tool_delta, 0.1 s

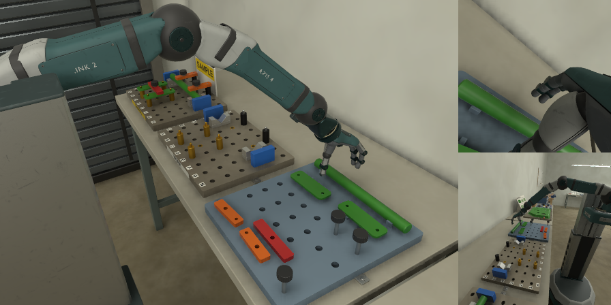R 266 591 812, 0 100 0, 94 0 33, 88, tips 15 -5 125, 24 98 126, 7 98 125. Base. Camera 1529, -3 54 84, 100 6 0

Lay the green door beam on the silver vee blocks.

R500500500500500500501t500500500i500500500m500501500 B443499527
